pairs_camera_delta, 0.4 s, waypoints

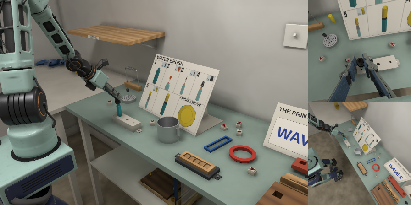R -179 -35 1244, 49 46 74, 73 25 -64, 20. Base. Camera 638, -7 -90 -43

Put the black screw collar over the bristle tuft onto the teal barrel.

position x=+1 y=+5 z=+3 grip=-6 | base forward=+0 left=+0 turn_left=+0.0
